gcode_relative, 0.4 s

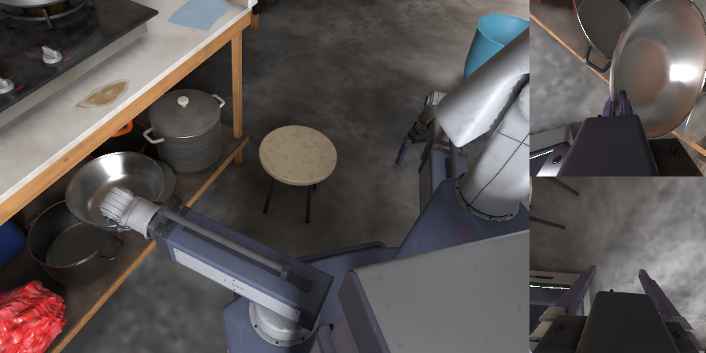R 481 -399 210, 0 0 -100, 0 -100 0, 80. L 417 503 233, 42 11 -90, 90 6 43, 7. Camera -231 319 1155, 61 -19 -77, -24 -97 4

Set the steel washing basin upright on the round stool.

T2 G91 G1 X5.2 Y-30.3 Z0.0 A-0.2 B0.3 C-15.2 S0.0
